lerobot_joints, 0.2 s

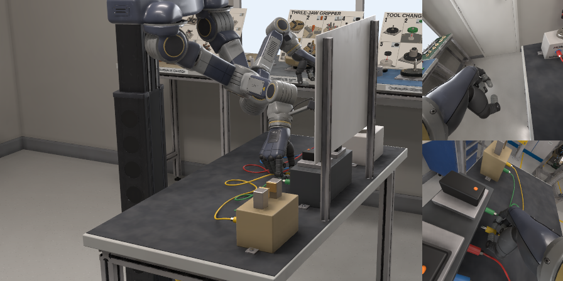R joints -48 61 91 96 -79 -67 64, 475 -328 886, 27 9 -96, -22 -96 -15, 2, tips 19 34 106, 19 57 108, 7 45 62, -10 43 55, -22 42 51. L joints -25 43 70 128 -11 -115 -34, 401 303 1003, 8 -25 -97, -95 -31 -1, 10, tips 17 -29 107, 18 -65 108, 6 -43 74, -10 -40 66, -21 -39 59. Torso joints 604. Base. Camera 906 -2071 1519, -34 90 -28, 94 34 -3
{"right_j1.pos": -48.4, "right_j2.pos": 60.8, "right_j3.pos": 91.1, "right_j4.pos": 96.3, "right_j5.pos": -78.6, "right_j6.pos": -66.6, "right_j7.pos": 64.3, "right_grip.pos": 2, "right_thumb_x.pos": 18.7, "right_thumb_y.pos": 34.2, "right_thumb_z.pos": 105.9, "right_index_x.pos": 19.1, "right_index_y.pos": 57.3, "right_index_z.pos": 107.9, "right_middle_x.pos": 6.5, "right_middle_y.pos": 45.1, "right_middle_z.pos": 62.2, "right_ring_x.pos": -10.4, "right_ring_y.pos": 43.0, "right_ring_z.pos": 55.5, "right_little_x.pos": -22.1, "right_little_y.pos": 42.3, "right_little_z.pos": 50.5, "left_j1.pos": -25.3, "left_j2.pos": 43.0, "left_j3.pos": 70.2, "left_j4.pos": 128.1, "left_j5.pos": -11.4, "left_j6.pos": -115.1, "left_j7.pos": -34.1, "left_grip.pos": 11, "left_thumb_x.pos": 17.5, "left_thumb_y.pos": -29.0, "left_thumb_z.pos": 106.5, "left_index_x.pos": 17.8, "left_index_y.pos": -65.0, "left_index_z.pos": 107.8, "left_middle_x.pos": 6.5, "left_middle_y.pos": -43.4, "left_middle_z.pos": 73.8, "left_ring_x.pos": -9.6, "left_ring_y.pos": -40.1, "left_ring_z.pos": 65.8, "left_little_x.pos": -21.2, "left_little_y.pos": -39.3, "left_little_z.pos": 59.2, "t1.pos": 604.2, "forward.pos": 0.0, "left.pos": 0.0, "turn_left.pos": 0.0}

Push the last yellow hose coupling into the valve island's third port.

{"right_j1.pos": -47.1, "right_j2.pos": 61.0, "right_j3.pos": 90.2, "right_j4.pos": 94.2, "right_j5.pos": -79.5, "right_j6.pos": -66.8, "right_j7.pos": 65.8, "right_grip.pos": 0, "right_thumb_x.pos": 19.6, "right_thumb_y.pos": 40.7, "right_thumb_z.pos": 102.5, "right_index_x.pos": 20.3, "right_index_y.pos": 50.0, "right_index_z.pos": 104.2, "right_middle_x.pos": 6.6, "right_middle_y.pos": 44.4, "right_middle_z.pos": 62.8, "right_ring_x.pos": -10.6, "right_ring_y.pos": 43.3, "right_ring_z.pos": 55.4, "right_little_x.pos": -21.7, "right_little_y.pos": 42.3, "right_little_z.pos": 50.4, "left_j1.pos": -25.3, "left_j2.pos": 43.0, "left_j3.pos": 70.2, "left_j4.pos": 128.1, "left_j5.pos": -11.4, "left_j6.pos": -115.0, "left_j7.pos": -34.1, "left_grip.pos": 11, "left_thumb_x.pos": 17.6, "left_thumb_y.pos": -29.1, "left_thumb_z.pos": 106.5, "left_index_x.pos": 17.7, "left_index_y.pos": -65.0, "left_index_z.pos": 107.9, "left_middle_x.pos": 6.5, "left_middle_y.pos": -43.6, "left_middle_z.pos": 73.7, "left_ring_x.pos": -9.7, "left_ring_y.pos": -40.1, "left_ring_z.pos": 65.1, "left_little_x.pos": -21.3, "left_little_y.pos": -39.5, "left_little_z.pos": 58.6, "t1.pos": 604.2, "forward.pos": 0.0, "left.pos": 0.0, "turn_left.pos": 0.0}
